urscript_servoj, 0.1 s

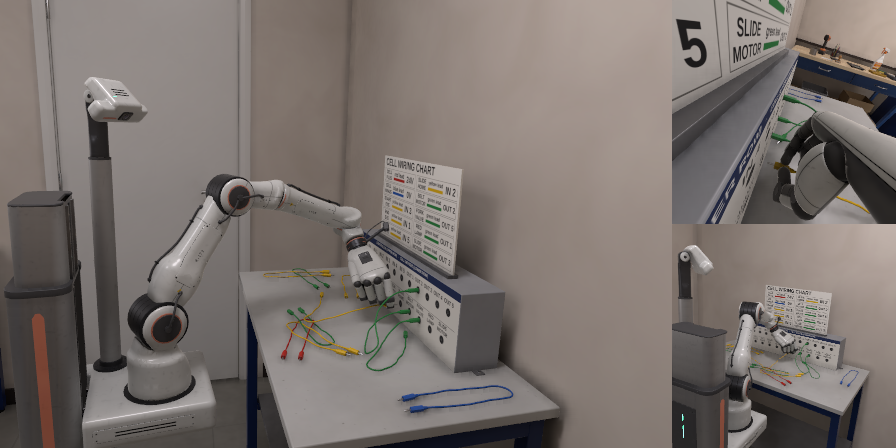R joints -17 27 84 -71 93 110, 706 20 48, 33 -8 -94, -19 -98 1, 0, tips 23 53 154, 26 78 157, 9 64 88, -15 62 79, -32 60 72. Torso joints 284. Base. Camera 37 -1193 573, 37 91 -20, 93 -37 4
servoj([-0.2970, 0.4660, 1.4611, -1.2347, 1.6205, 1.9142])
rq_move(255)
set_thumb([0.023, 0.053, 0.154])
set_index([0.026, 0.078, 0.157])
set_middle([0.009, 0.064, 0.088])
set_ring([-0.015, 0.062, 0.079])
set_little([-0.032, 0.060, 0.072])
set_torso([0.284])
set_base([0.000, 0.000, 0.0000])

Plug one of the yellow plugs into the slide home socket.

servoj([-0.2917, 0.4735, 1.4483, -1.2303, 1.6149, 1.9092])
rq_move(254)
set_thumb([0.025, 0.063, 0.150])
set_index([0.028, 0.068, 0.151])
set_middle([0.009, 0.064, 0.089])
set_ring([-0.015, 0.062, 0.078])
set_little([-0.031, 0.060, 0.072])
